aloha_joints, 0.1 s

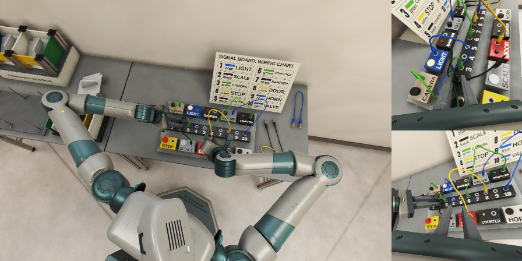R joints 92 22 -84 144 -123 85 -59, 449 48 212, 46 44 -77, 15 -90 -42, 28. L joints 85 73 -104 137 -122 46 -152, 495 249 69, 41 -41 -81, -71 -70 -1, 23. Torso joints 713. Base. Camera 150 -52 1157, 30 17 -94, 50 -87 0
[1.478, 1.278, -1.809, 2.397, -2.127, 0.806, -2.645, 0.18, 1.601, 0.377, -1.466, 2.510, -2.140, 1.487, -1.029, 0.22, 0.713, 0.000, 0.000, 0.000]

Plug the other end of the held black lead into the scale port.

[1.483, 1.278, -1.807, 2.397, -2.114, 0.812, -2.643, 0.18, 1.493, 0.568, -1.384, 2.492, -2.177, 1.424, -0.869, 0.22, 0.713, 0.000, 0.000, 0.000]
